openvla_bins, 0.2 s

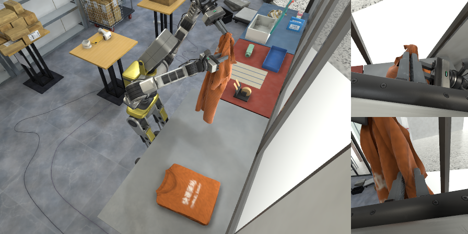R 255 -320 1132, 86 -40 31, 51 69 -52, 20. L 247 -427 1079, 57 82 -4, -76 51 -40, 4. Base. Camera 1391, 1 -60 -80

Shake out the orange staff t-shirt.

128 128 128 128 128 128 22 128 128 128 128 128 128 14 128 128 128
